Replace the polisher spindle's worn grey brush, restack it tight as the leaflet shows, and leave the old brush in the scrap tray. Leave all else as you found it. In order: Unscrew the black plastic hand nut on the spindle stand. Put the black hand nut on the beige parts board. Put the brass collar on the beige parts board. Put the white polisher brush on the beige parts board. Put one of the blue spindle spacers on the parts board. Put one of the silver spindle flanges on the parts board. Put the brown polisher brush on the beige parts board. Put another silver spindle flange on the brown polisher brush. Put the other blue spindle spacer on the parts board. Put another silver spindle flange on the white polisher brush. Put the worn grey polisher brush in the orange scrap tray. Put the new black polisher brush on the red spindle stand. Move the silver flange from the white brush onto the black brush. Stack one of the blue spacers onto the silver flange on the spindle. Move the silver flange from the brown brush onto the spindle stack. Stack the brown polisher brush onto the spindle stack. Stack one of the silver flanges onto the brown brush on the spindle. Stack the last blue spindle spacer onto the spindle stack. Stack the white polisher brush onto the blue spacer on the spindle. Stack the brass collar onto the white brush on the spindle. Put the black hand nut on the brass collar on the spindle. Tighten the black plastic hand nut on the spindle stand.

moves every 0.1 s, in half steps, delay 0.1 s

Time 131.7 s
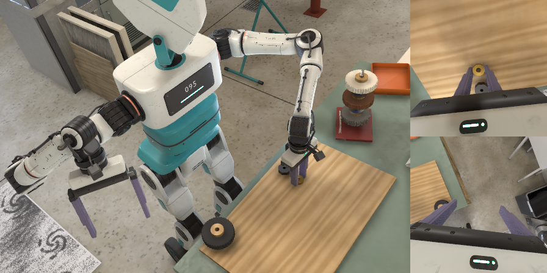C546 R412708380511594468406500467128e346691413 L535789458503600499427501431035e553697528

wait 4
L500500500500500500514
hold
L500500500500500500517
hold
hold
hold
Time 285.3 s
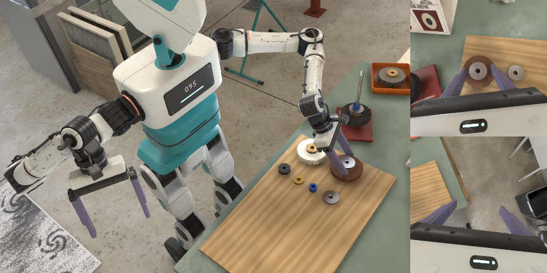C546 R412709380511594468406500467128e346691413 L577778462547585478456501410074e558712551

hold
L500500500500500500493
hold
hold
hold
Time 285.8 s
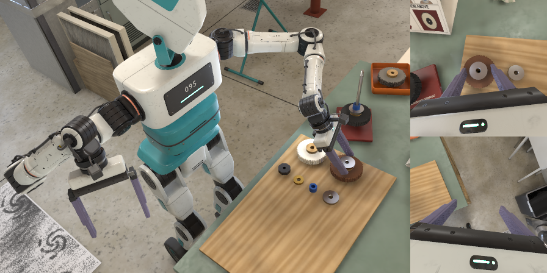C546 R412709380511594468406500467128e346691413 L577778462547585478456501410066e558712551

L500500500500500500493
hold
L500500500500500500493
hold
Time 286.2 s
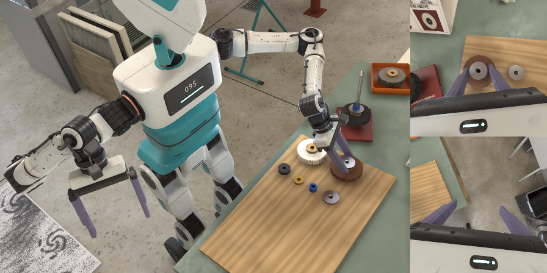C546 R412709380511594468406500467128e346691413 L577778462547585478456501410052e558712551

L500500500500500500493
hold
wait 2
L500496500500500500493
L500490500500500500504
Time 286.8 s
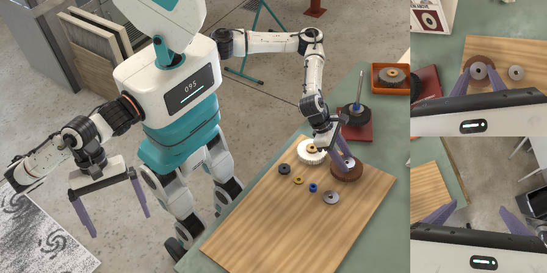C546 R412709380511594468406500467128e346691413 L577778462547585478456501410050e558712551

L500478502
L499466506
L501450514
L505436524
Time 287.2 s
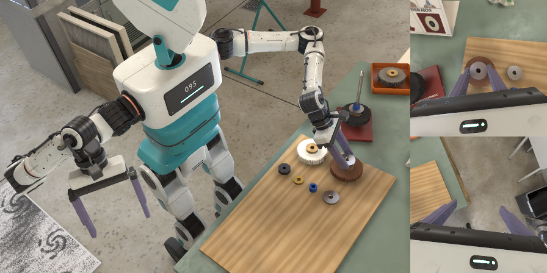C546 R412709380511594468406500467128e346691413 L577773463547585478456501410050e559710552

L512426538
Re502500500 L516422550e498464549
L517424552
L518424549
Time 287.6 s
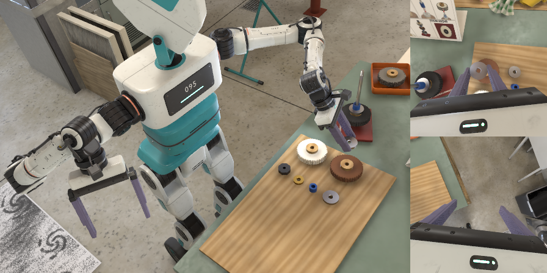C546 R412709380511594468406500467128e346691413 L579758471547585477456501410050e559704561

L519424545
L519424545
L519424545
L521424545
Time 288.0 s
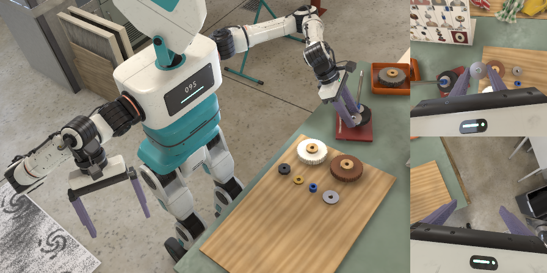C546 R412709380511594468406500467128e346691413 L583741481547585477456501410050e557699570

L519426545
L518430547
L519446553e488484533
L522464559
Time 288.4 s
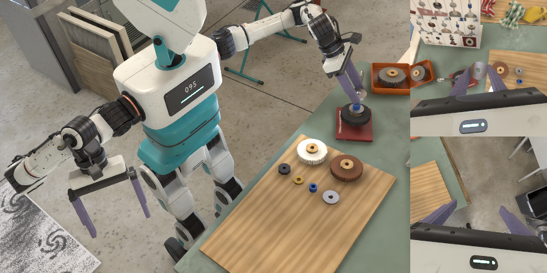C546 R412709380511594468406500467128e346691413 L587725491547585477455501410050e556695576

L522482561
L521494561
L521500561
L521502561
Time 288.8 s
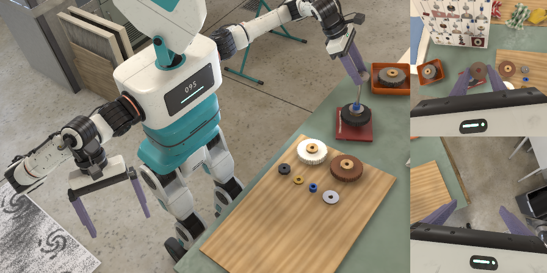C546 R412709380511594468406500467128e346691413 L592720505547585477456501410050e552695586

L519502555
L520502547
L514506530
L507510513
